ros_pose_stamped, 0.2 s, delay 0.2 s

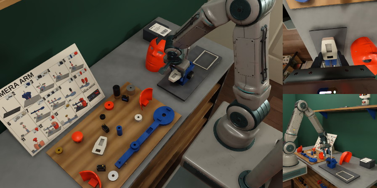R 413 -116 124, 1 -34 -94, 100 0 1, 47. Base. Camera 50 613 946, 39 -49 -78, -78 -63 0
pose: {position: {x: 0.4135, y: -0.1156, z: 0.1236}, orientation: {x: 0.697, y: 0.695, z: -0.121, w: 0.127}}
gripper: {position: 0.0474}
base: {forward: 0.0000, left: 0.0000, turn_left: 0.000}

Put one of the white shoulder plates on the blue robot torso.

pose: {position: {x: 0.4136, y: -0.1160, z: 0.1141}, orientation: {x: 0.697, y: 0.695, z: -0.121, w: 0.127}}
gripper: {position: 0.0375}
base: {forward: -0.0001, left: 0.0000, turn_left: 0.000}
